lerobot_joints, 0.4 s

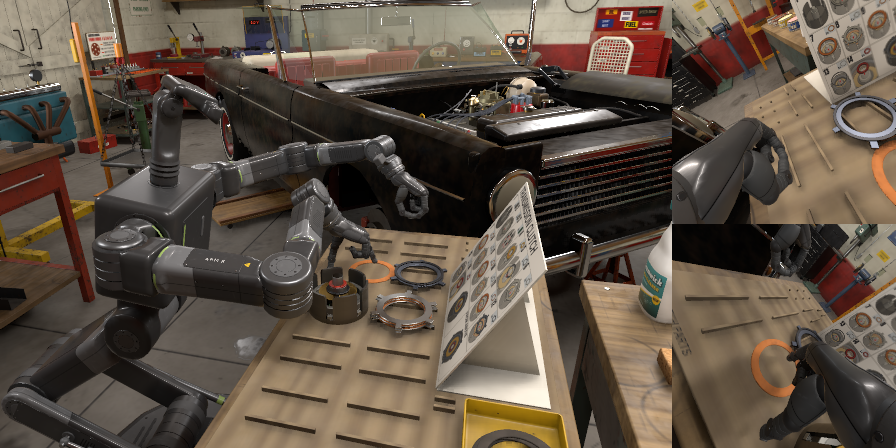R joints 97 8 -78 103 -129 90 -110, 495 99 49, 0 0 -100, 94 34 0, 71, tips 15 -12 123, 15 106 124, 6 43 75, -10 40 69, -21 39 62. L joints 103 54 -78 82 88 -63 23, 649 280 94, -4 -24 -97, -99 16 0, 0, tips 17 -41 106, 20 -50 107, 7 -44 68, -10 -42 60, -22 -41 54. Torso joints 148. Base. Camera 589 -1014 642, -11 91 -40, 99 11 -3
{"right_j1.pos": 96.8, "right_j2.pos": 7.8, "right_j3.pos": -78.3, "right_j4.pos": 102.6, "right_j5.pos": -128.8, "right_j6.pos": 90.2, "right_j7.pos": -109.8, "right_grip.pos": 74, "right_thumb_x.pos": 14.7, "right_thumb_y.pos": -11.5, "right_thumb_z.pos": 122.7, "right_index_x.pos": 15.4, "right_index_y.pos": 105.8, "right_index_z.pos": 123.7, "right_middle_x.pos": 6.0, "right_middle_y.pos": 43.4, "right_middle_z.pos": 74.6, "right_ring_x.pos": -10.1, "right_ring_y.pos": 39.8, "right_ring_z.pos": 68.8, "right_little_x.pos": -21.2, "right_little_y.pos": 38.7, "right_little_z.pos": 61.9, "left_j1.pos": 102.9, "left_j2.pos": 53.8, "left_j3.pos": -78.1, "left_j4.pos": 81.8, "left_j5.pos": 87.7, "left_j6.pos": -62.6, "left_j7.pos": 23.1, "left_grip.pos": 0, "left_thumb_x.pos": 17.3, "left_thumb_y.pos": -41.1, "left_thumb_z.pos": 105.9, "left_index_x.pos": 19.8, "left_index_y.pos": -49.6, "left_index_z.pos": 107.0, "left_middle_x.pos": 6.9, "left_middle_y.pos": -44.4, "left_middle_z.pos": 67.7, "left_ring_x.pos": -9.7, "left_ring_y.pos": -41.6, "left_ring_z.pos": 60.1, "left_little_x.pos": -21.5, "left_little_y.pos": -40.6, "left_little_z.pos": 54.3, "t1.pos": 147.8, "forward.pos": 0.0, "left.pos": 0.0, "turn_left.pos": 0.0}

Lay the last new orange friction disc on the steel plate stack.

{"right_j1.pos": 96.2, "right_j2.pos": 8.0, "right_j3.pos": -78.9, "right_j4.pos": 102.8, "right_j5.pos": -129.5, "right_j6.pos": 89.7, "right_j7.pos": -109.6, "right_grip.pos": 43, "right_thumb_x.pos": 15.0, "right_thumb_y.pos": 10.7, "right_thumb_z.pos": 112.7, "right_index_x.pos": 14.8, "right_index_y.pos": 88.2, "right_index_z.pos": 121.7, "right_middle_x.pos": 5.8, "right_middle_y.pos": 43.2, "right_middle_z.pos": 74.6, "right_ring_x.pos": -10.1, "right_ring_y.pos": 40.6, "right_ring_z.pos": 65.9, "right_little_x.pos": -21.6, "right_little_y.pos": 38.6, "right_little_z.pos": 59.4, "left_j1.pos": 102.9, "left_j2.pos": 53.8, "left_j3.pos": -78.1, "left_j4.pos": 81.8, "left_j5.pos": 87.7, "left_j6.pos": -62.6, "left_j7.pos": 23.1, "left_grip.pos": 0, "left_thumb_x.pos": 18.1, "left_thumb_y.pos": -43.5, "left_thumb_z.pos": 104.7, "left_index_x.pos": 20.0, "left_index_y.pos": -48.1, "left_index_z.pos": 106.3, "left_middle_x.pos": 6.9, "left_middle_y.pos": -44.1, "left_middle_z.pos": 67.1, "left_ring_x.pos": -9.7, "left_ring_y.pos": -41.5, "left_ring_z.pos": 59.5, "left_little_x.pos": -21.2, "left_little_y.pos": -40.6, "left_little_z.pos": 53.6, "t1.pos": 147.8, "forward.pos": 0.0, "left.pos": -0.1, "turn_left.pos": 0.0}
